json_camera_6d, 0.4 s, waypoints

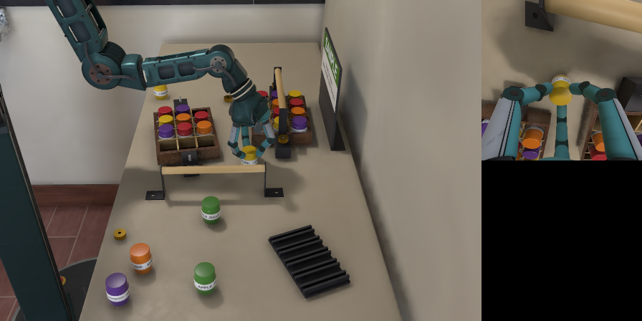R 21 -27 1295, 0 81 59, -95 -18 25, 32, tips 0 -25 152, 19 11 152, -22 13 152. Base. Camera 1632, -1 -81 -59
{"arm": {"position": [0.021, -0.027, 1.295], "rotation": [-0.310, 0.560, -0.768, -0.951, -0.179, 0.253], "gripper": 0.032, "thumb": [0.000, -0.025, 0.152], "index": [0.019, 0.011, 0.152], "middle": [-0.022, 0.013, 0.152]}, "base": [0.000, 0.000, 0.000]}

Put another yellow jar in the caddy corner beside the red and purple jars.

{"arm": {"position": [0.021, -0.032, 1.292], "rotation": [-0.310, 0.560, -0.768, -0.951, -0.179, 0.253], "gripper": 0.017, "thumb": [0.000, -0.004, 0.142], "index": [-0.007, -0.004, 0.136], "middle": [0.004, -0.002, 0.137]}, "base": [0.000, 0.000, 0.001]}
